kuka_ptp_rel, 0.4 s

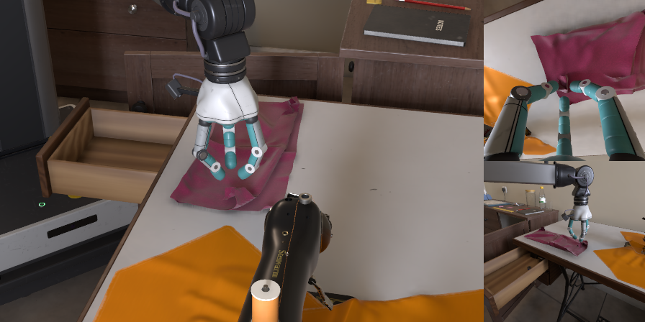R joints -1 273 273 0 -86 -89, 1054 14 816, 7 0 -100, 1 100 0, 23, tips 0 -19 147, 17 10 146, -17 10 147. Torso joints 582. Camera 1883 -502 1458, -71 46 -54, 54 84 0

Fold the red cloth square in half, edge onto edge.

PTP_REL {A1 -0.09, A2 0.2, A3 0.2, A4 -0.01, A5 0.01, A6 0.09}
GRIP(23.1)
SET_torso({t1 -3.0})
